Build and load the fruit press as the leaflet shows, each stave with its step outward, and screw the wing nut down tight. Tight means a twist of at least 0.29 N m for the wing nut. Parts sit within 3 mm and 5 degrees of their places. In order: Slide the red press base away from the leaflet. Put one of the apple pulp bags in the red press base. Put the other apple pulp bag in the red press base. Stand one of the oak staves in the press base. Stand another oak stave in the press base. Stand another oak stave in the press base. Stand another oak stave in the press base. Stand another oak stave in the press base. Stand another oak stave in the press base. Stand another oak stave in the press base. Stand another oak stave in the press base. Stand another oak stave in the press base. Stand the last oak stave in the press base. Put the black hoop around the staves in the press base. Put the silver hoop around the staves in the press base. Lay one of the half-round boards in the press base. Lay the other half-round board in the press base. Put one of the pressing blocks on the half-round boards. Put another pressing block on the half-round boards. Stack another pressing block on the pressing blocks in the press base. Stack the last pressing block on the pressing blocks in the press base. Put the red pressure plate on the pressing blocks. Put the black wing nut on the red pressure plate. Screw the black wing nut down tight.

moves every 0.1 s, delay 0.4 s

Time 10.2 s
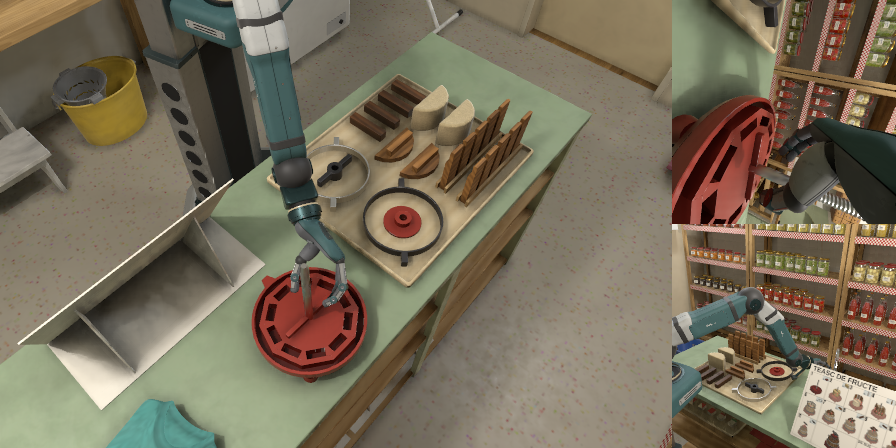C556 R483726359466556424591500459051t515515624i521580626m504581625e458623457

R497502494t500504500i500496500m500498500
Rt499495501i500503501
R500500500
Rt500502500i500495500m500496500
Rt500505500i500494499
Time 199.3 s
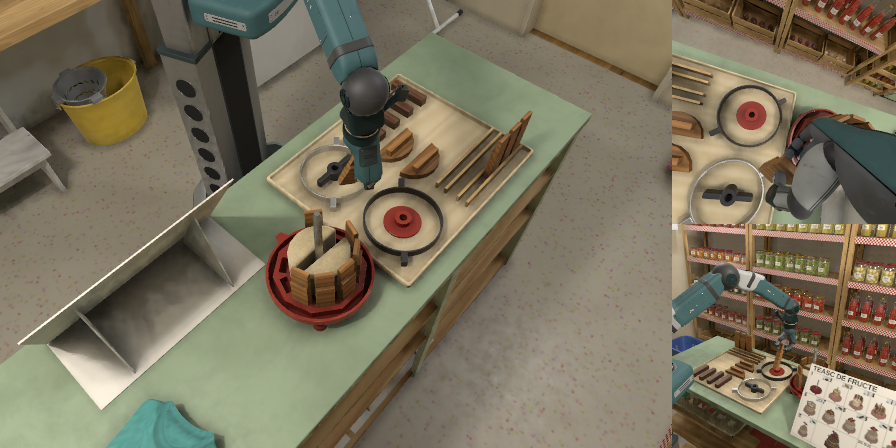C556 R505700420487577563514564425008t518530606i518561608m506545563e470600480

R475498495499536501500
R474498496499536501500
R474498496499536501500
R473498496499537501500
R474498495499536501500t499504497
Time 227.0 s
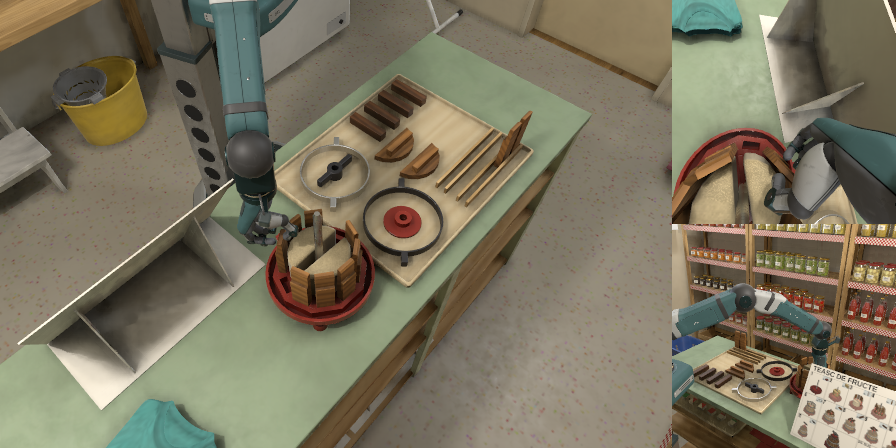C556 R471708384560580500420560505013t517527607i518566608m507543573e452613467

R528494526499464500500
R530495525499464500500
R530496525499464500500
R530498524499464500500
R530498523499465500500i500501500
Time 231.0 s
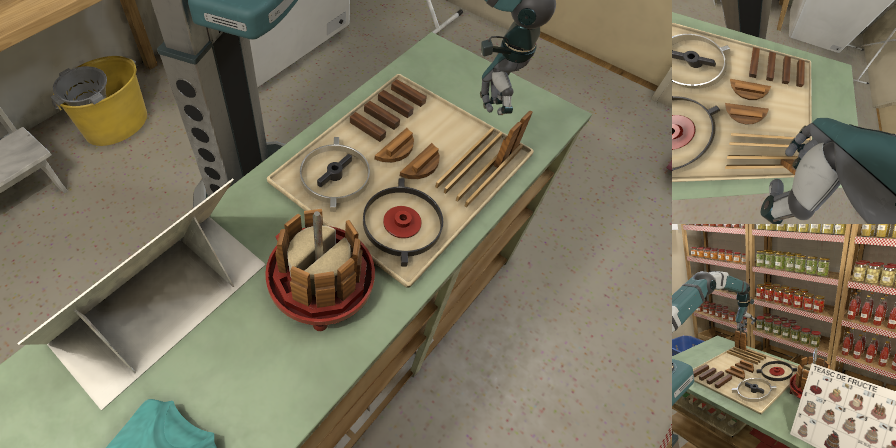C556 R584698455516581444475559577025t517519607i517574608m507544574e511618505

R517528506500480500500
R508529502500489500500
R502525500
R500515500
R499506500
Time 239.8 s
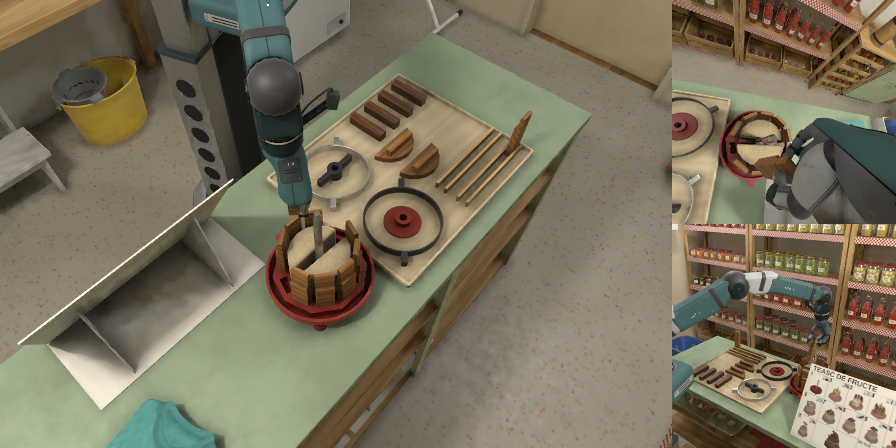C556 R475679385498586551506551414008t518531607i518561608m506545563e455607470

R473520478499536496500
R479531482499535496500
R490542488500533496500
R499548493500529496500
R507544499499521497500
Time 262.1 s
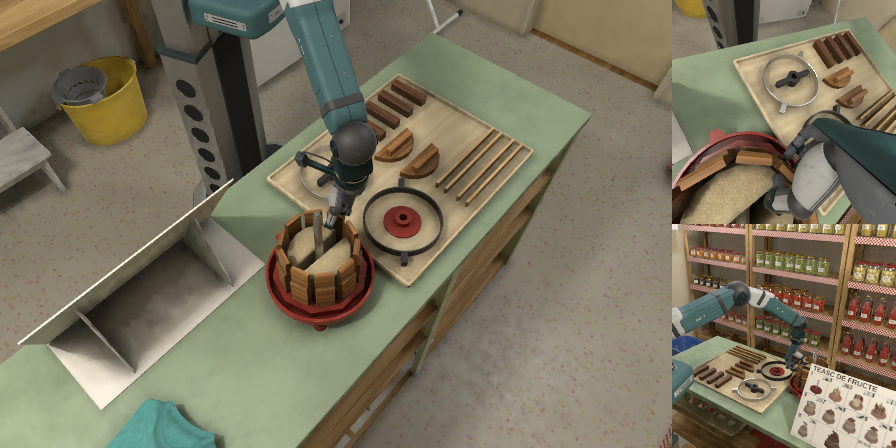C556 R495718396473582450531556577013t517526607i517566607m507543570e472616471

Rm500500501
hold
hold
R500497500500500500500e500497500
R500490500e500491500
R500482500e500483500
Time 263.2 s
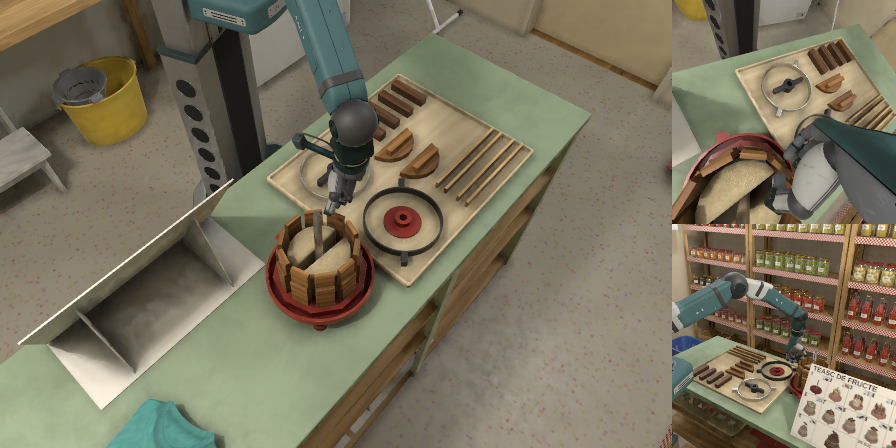C556 R495706397473582450531557576013t517527606i517567607m507544574e472607472

R500480500e500479500
R500480500e500479500
R500479501e500479500
R500480500e500480500
R500485500e501483498
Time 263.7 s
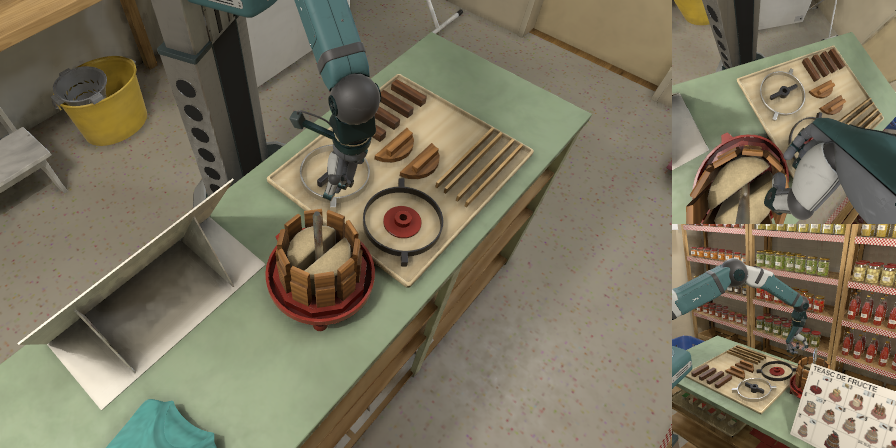C556 R495694397473582450531557576013t517527606i517567607m507544574e472596472

hold
hold
hold
hold
hold
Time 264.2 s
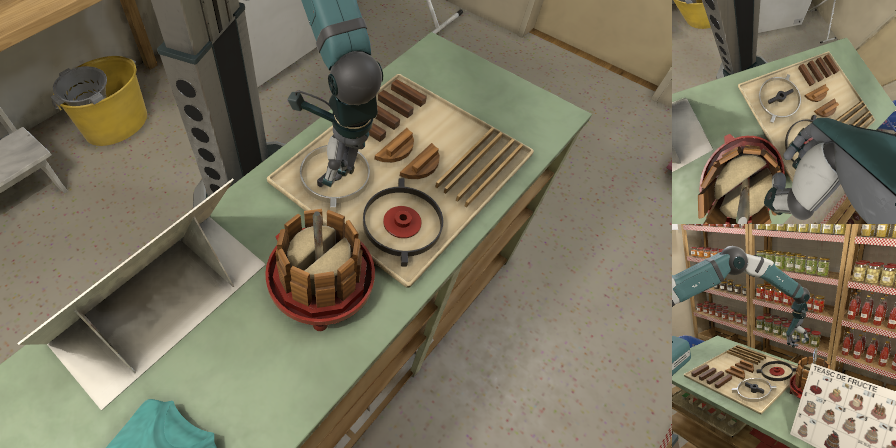C556 R495686397473582450531556576013t517527606i517567607m507544574e472587472

R505504506497503499500
R510510512494508498500
R518516522490515496500
R524522530487520493500t499497500i499503500
R530525536485524489500
R533526538485526485500t499494500i499505500
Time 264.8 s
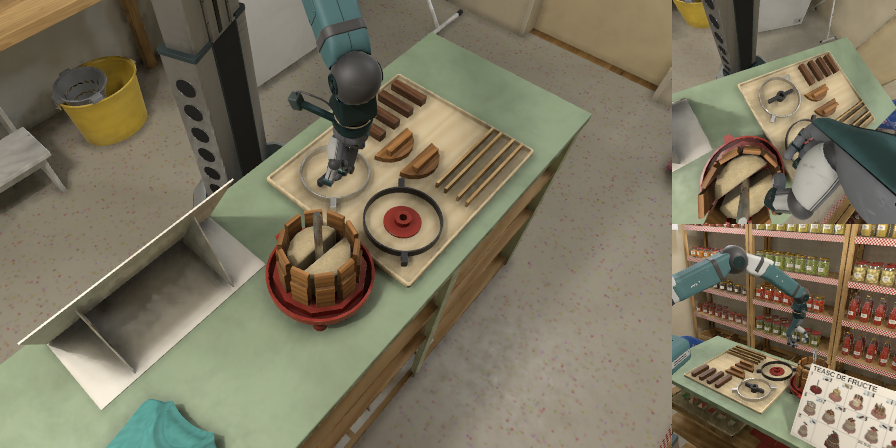C556 R496688398472581449534558574013t517527606i517567607m507544574e473585473

R536526539487526482500t499491501i499508500
R536526539489526480500t500495500i500505500
R536524540491525477500t499490508i499510509
R534523541493524475500t499494506i499505504
R533526541495522474500t499492510i499511513
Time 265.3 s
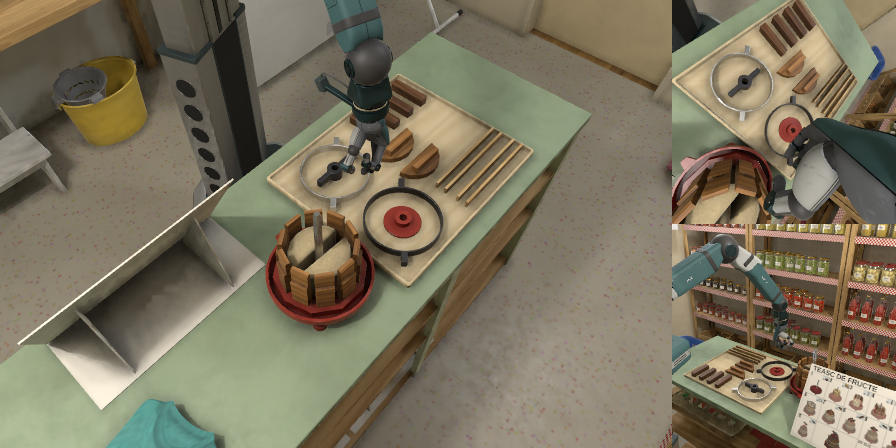C556 R509699414465575443568562539021t516522606i517571608m507544574e479577482

R531531539497520473500t500491511i500506510
R529538535499517474500
R525542530500514477500i500501502
R516541520501509484500
R508536510500504491500
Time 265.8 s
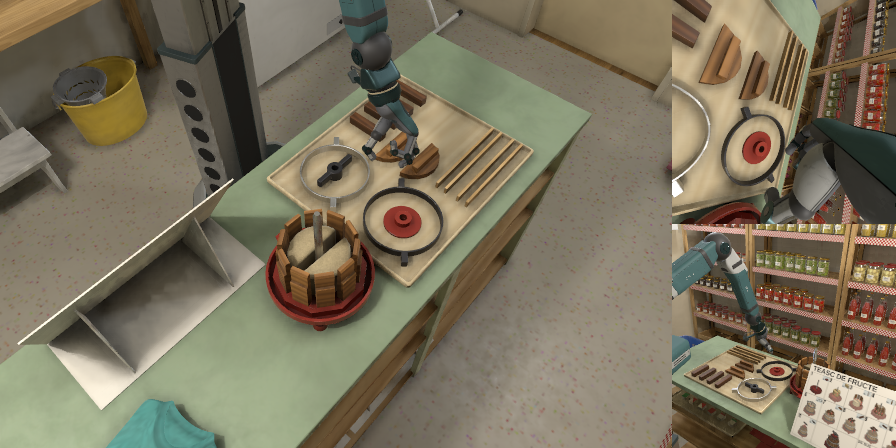C556 R526712433474581447596529497040t515510616i515586620m507544574e490581487

R503528504
R501521502500500499500
R501512501
hold
hold
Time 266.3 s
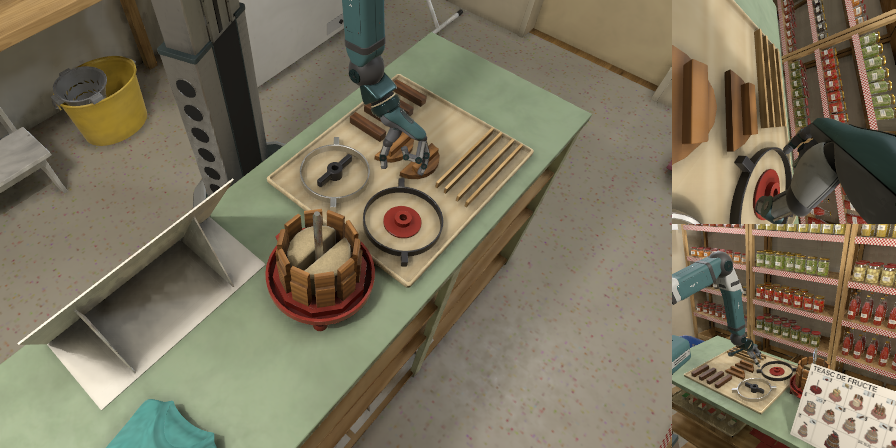C556 R534732443489587451598501480047t516505623i515589624m507544574e499599484

hold
Rt500499500i500501500
Rt500496501i500505501
Rt500490501i500511501
Rt500487500i500512500
Rt500488499i501510499
hold
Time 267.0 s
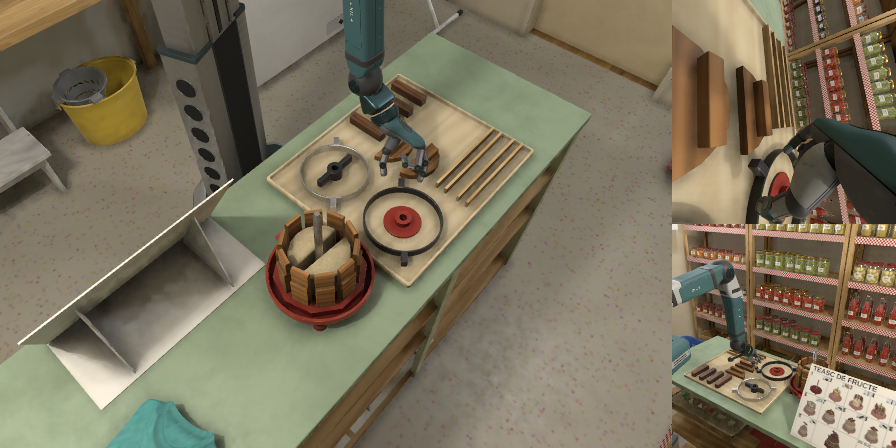C556 R535736444490587451598500480048t515504623i515590624m507544574e499602484

Ri500502499
hold
hold
Rt500512502i500484502
Ri500482502
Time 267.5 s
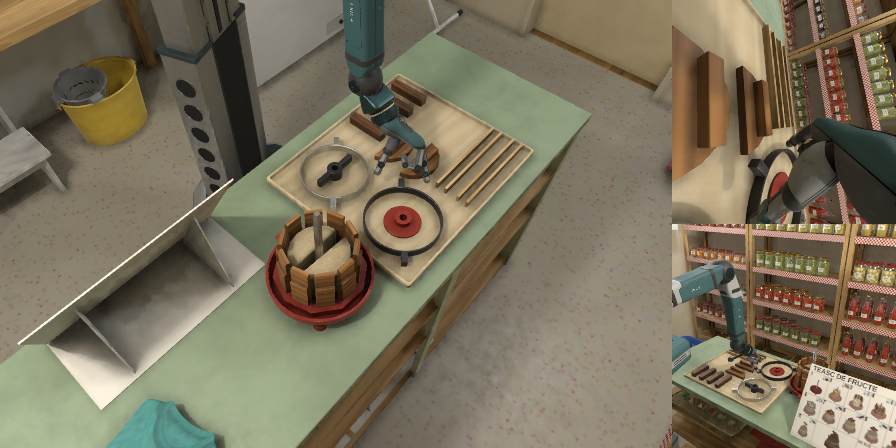C556 R535736444490587451598500480072t515488623i516605624m507544574e499602484

Rt500514501i500485501
Rt500510500i500489500
Rt500509500i500489500
Rt500509500i500488500
Rt500510500i500488500
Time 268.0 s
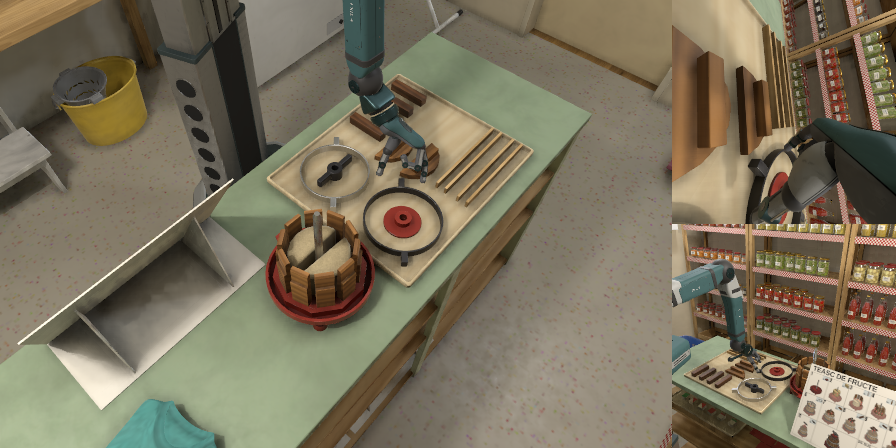C556 R535736444490587451598500480054t516498625i515589626m507544574e499602484

Rt500508500i500495500
Rt500509500i500496500
Rt500510500
Rt500502499i500494499
Rt500510498i501486497m500500498
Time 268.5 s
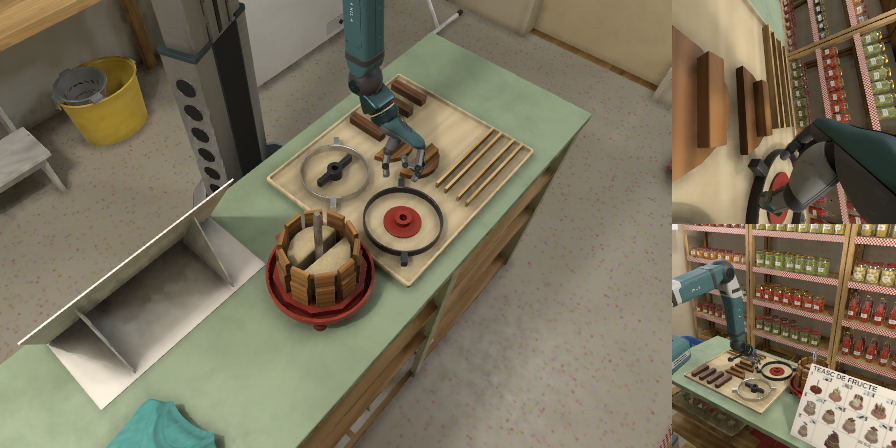C556 R535736444490587451598500480030t516513625i515572626m507544574e499602484

R500502500t500505499i500496499m499500500
R500506500t500512498i501493498m500500498
R501511500t499498501i499508502m500500501
R501515500
R501515500t500496501i499506501
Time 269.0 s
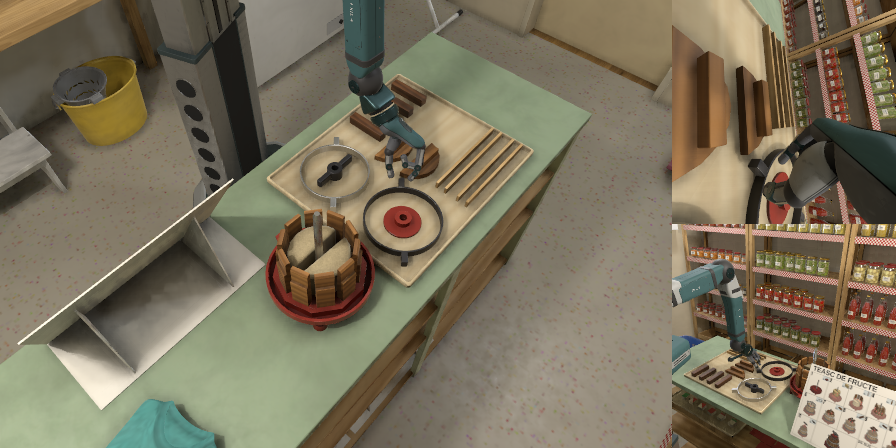C556 R535736444490587451598500480013t516525624i516562624m507544573e499602484

R500512500i500501500
R500507500t500501500
hold
R501501500
Rt500505500i500495500
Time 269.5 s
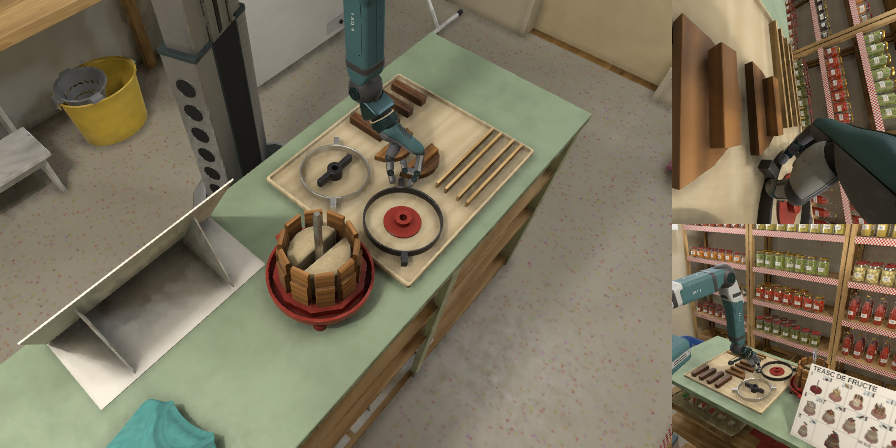C556 R535742444490587451598500480015t515526624i515568625m506544574e500608483

hold
Rt500505500i500495500
Rt500504500i500495500
Rt500504500i500495500
Rt500505500i501495500
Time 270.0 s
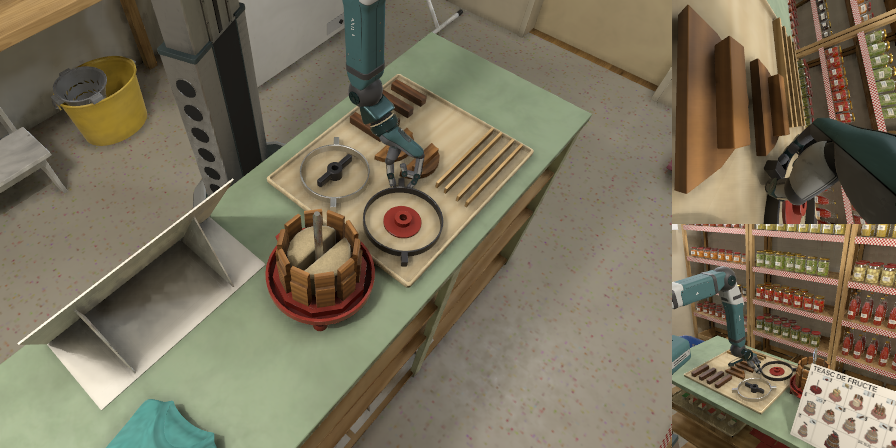C556 R535744444490587451598500480011t515529624i515565625m506544574e501609483

Rt500501500i500499500
Rt501511496i502489496m500500499
Rt502521492i503479491m500500497
Rt503528488i505473487
Rm500500497
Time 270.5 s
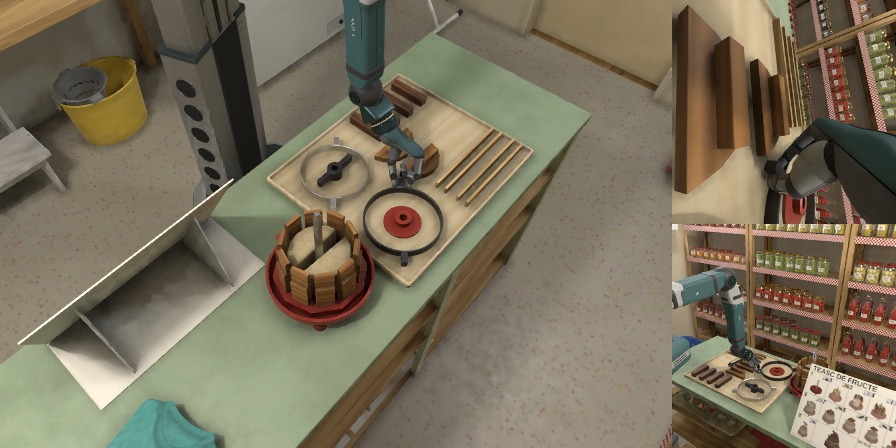C556 R535744444490587451598500480002t515534624i516558625m506544573e501609483

Rm500500497
Rm500500497
Rt504527488i505474487m500500497
hold
R499499500m500500497
R499495500499500500500
R499489500m500500497
R499484499498499500500
R498482499497498500500
R499477499496497501500m500501498
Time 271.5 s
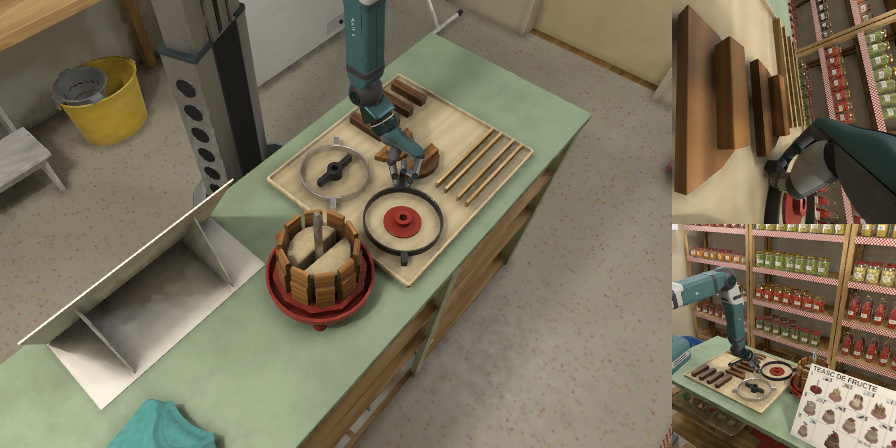C556 R535744444490587451598500480001t515535624i516558625m507544566e501609483

R499472498495496501500
R500466494493496501500
R500463490491495501500
R499459484490496501500
R496456480490497501500
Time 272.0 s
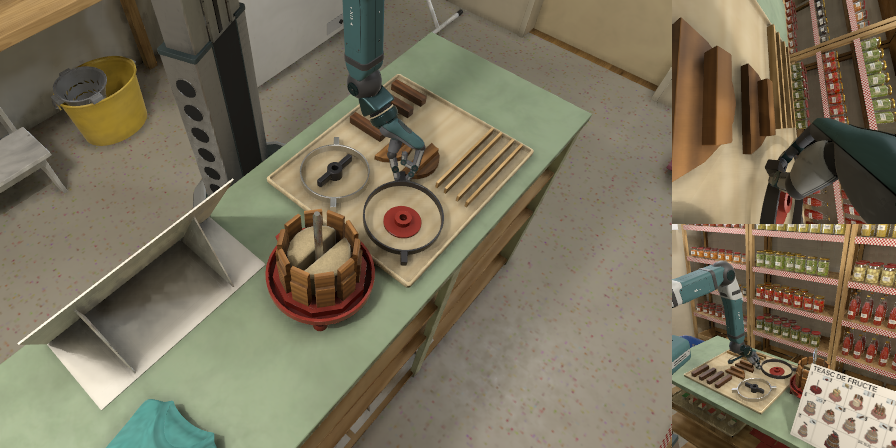C556 R535734444491584447599500483001t515535624i516558625m507545563e499600485

R494455474493500501500
R494457468497503501500
R497461460501506500500
R499465455504508499500
R500469451505509499500
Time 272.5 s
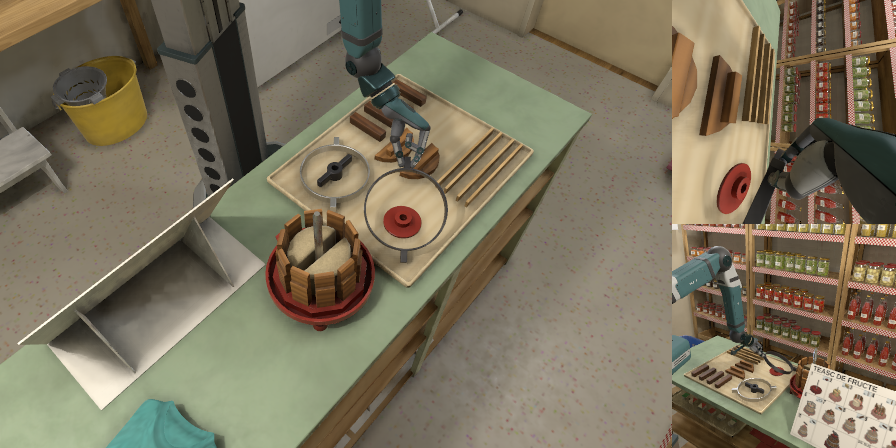C556 R535714436494575434600499490002t516535624i516558625m507545562e493585487

R499472450505509499500
R498478448505509499500
R497482449504509499500
R499481459503506499500
R500475470501504499500
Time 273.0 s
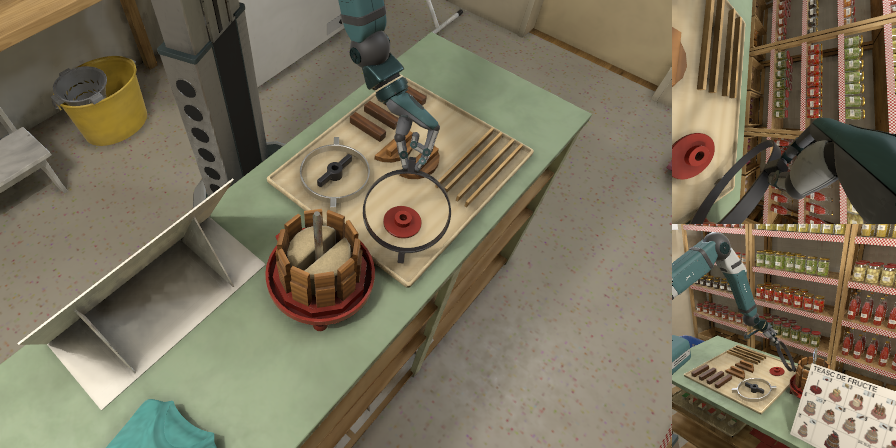C556 R534696415486578439598500478002t516535624i516558625m507545562e484577486

R496464475499504498500
R489456473499505498500
R479453468498507497500
R471454464498508497500
R465459464498510496500
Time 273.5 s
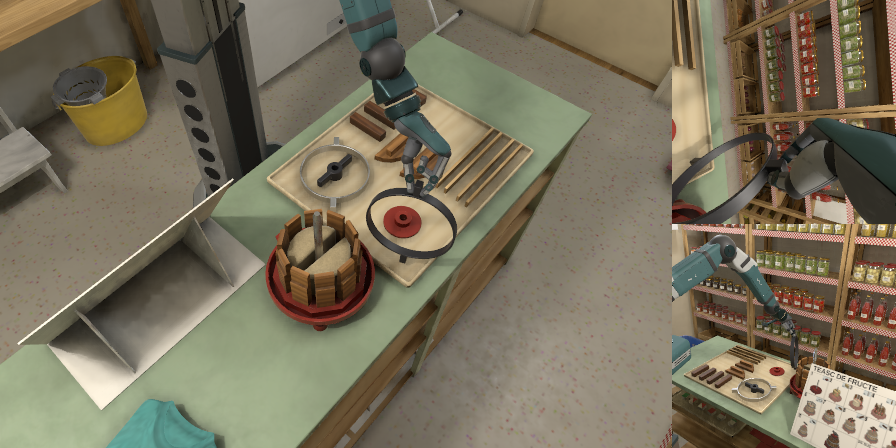C556 R534686394481582446594500467002t517535624i516558625m507545562e480578482

R461463464498510496500
R455468465498510497500
R450470466498510498500
R445474470500510499500t500527488
R442477474502510500500
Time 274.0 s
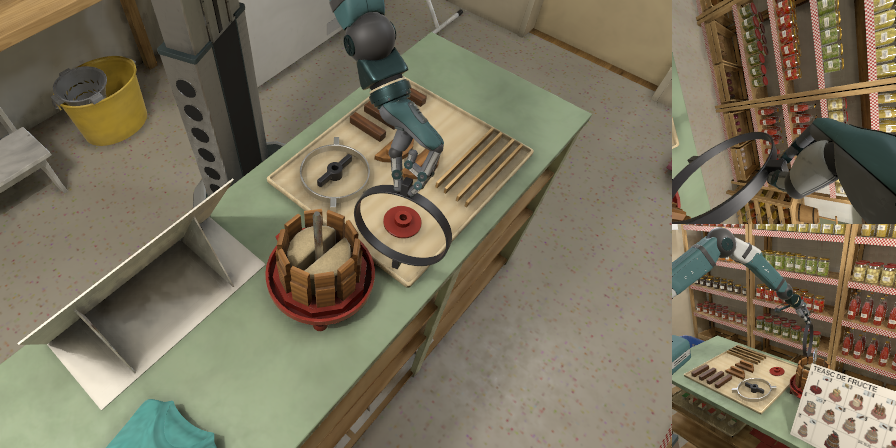C556 R521664377478582447588494454002t517535624i516558625m507545562e471572481

R440482479502510500500
R439487484503510500500
R440494490504510501500
R445501493503508501500
R458512498502506501500
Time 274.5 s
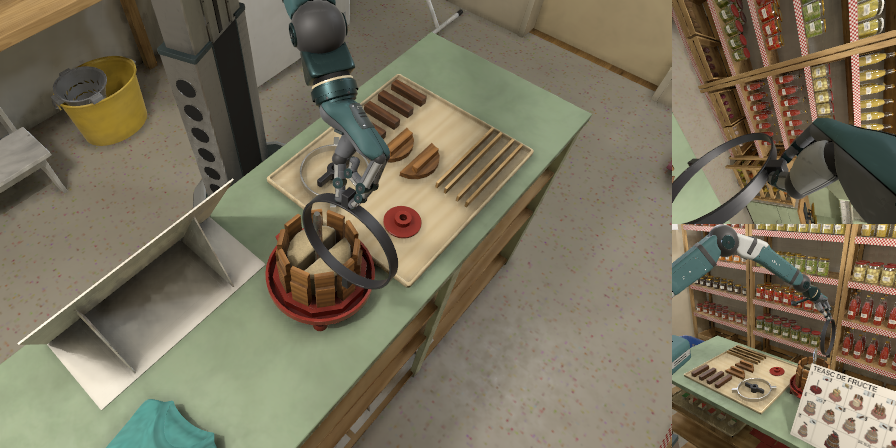C556 R495651362470583452579492439002t516535624i516558625m507545562e460570479

R473522502502504501500
R488525504
R498525503
R501522503
R501518502
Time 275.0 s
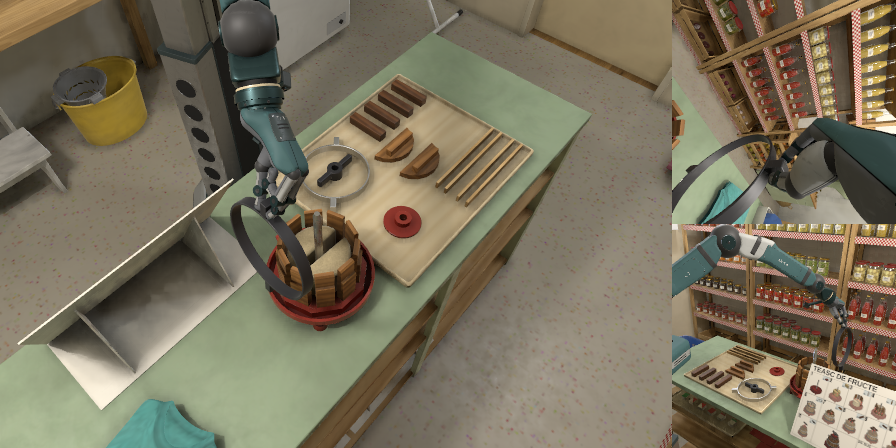C556 R469653358464585461569497428001t515535624i516558625m507545562e452571476

R501510502
hold
hold
R500498501
hold
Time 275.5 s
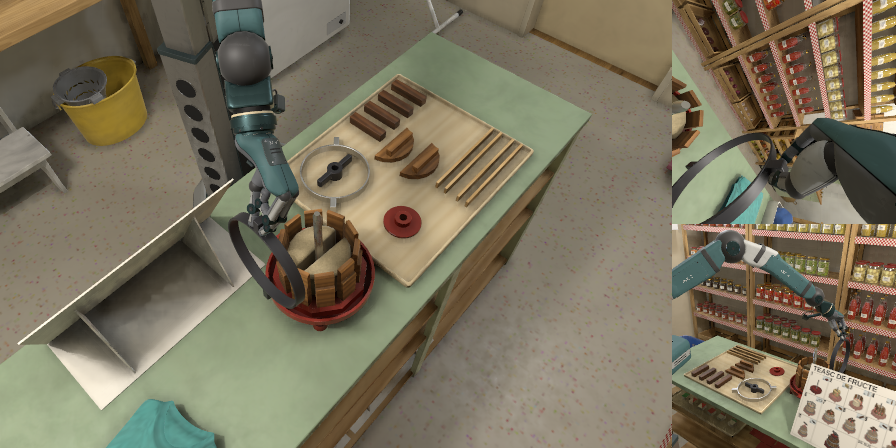C556 R468665359463585462569497427001t516535624i516558625m507545562e452575473

hold
R505500507501500500500
R510502515502500499500
R516502521502500498500
R519500525503500497500
